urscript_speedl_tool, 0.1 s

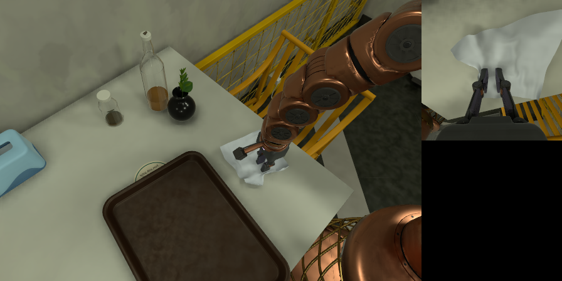R 177 702 349, 0 100 0, -41 0 91, 15. Camera 718, 3 86 52, 100 -4 0

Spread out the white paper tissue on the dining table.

speedl(in_tool([0.000, 0.000, 0.000, 0.00, 0.00, 0.00]), a=5)
rq_move(215)
